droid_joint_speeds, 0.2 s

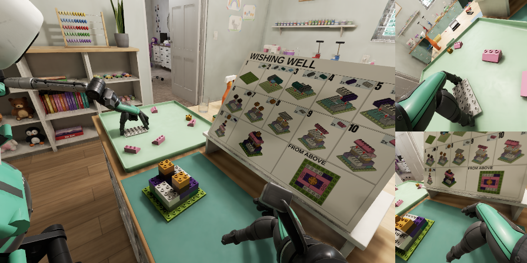R joints 93 108 -84 125 -52 33 -172, 462 -292 64, 0 70 -72, 100 0 0, 96, tips 15 -12 123, 21 106 124, 4 106 125, -13 107 122, -28 104 102. L joints 96 88 -82 129 61 -56 40, 514 294 18, 3 4 -100, -99 16 -3, 92, tips 15 6 124, 24 -101 126, 6 -100 125, -10 -41 60, -22 -40 55. Torso joints 104. Camera 222 -382 393, 63 62 -48, 72 -70 4

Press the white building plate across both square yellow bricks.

[0.00, 0.00, 0.00, 0.00, 0.00, 0.00, 0.00, 0.00, 0.000, 0.000, 0.000, 0.000, 0.000, 0.000, 0.000, 0.000, 0.000, 0.000, 0.000, 0.000, 0.000, 0.000, 0.000, -0.03, 0.16, 0.01, 0.22, -0.05, 0.00, 0.09, 0.20, 0.000, 0.000, 0.000, 0.000, 0.000, 0.000, 0.000, 0.000, 0.000, 0.000, 0.000, 0.000, 0.000, 0.000, 0.000, 0.000]
